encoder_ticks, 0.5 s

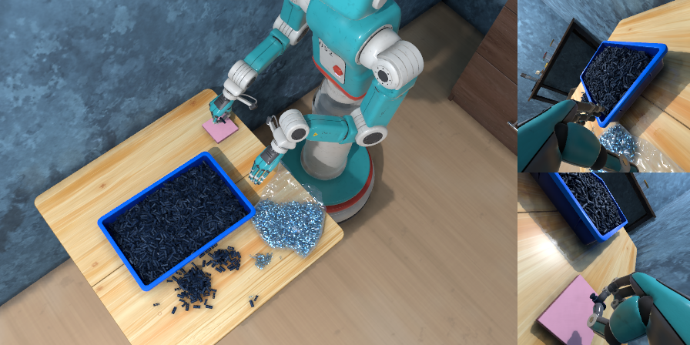R joints -4 14 -7 109 1 -56 18, 314 -163 541, 0 0 -100, 100 -7 0, 0, tips 12 23 71, 13 36 73, 4 29 43, -6 27 39, -14 27 35. L joints 12 4 -27 115 -13 -81 26, 343 52 612, 0 0 -100, -100 0 0, 63, tips 10 8 81, 14 -69 82, 3 -70 83, -8 -70 80, -19 -69 68. Torso joints 163. Camera 765 482 1818, -30 -32 -90, -77 64 3
2004,2209,1968,3287,2058,1413,2253,0,12,23,71,13,36,73,4,29,43,-6,27,39,-14,27,35,2188,2090,1742,3356,1901,1128,2346,63,10,8,81,14,-69,82,3,-70,83,-8,-70,80,-19,-69,68,163

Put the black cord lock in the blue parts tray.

2039,2199,1959,3309,2053,1356,2252,0,12,27,69,13,32,70,4,29,42,-6,27,38,-14,27,35,2189,2090,1742,3355,1901,1129,2346,63,10,8,81,14,-69,82,3,-70,83,-8,-70,80,-19,-69,68,163
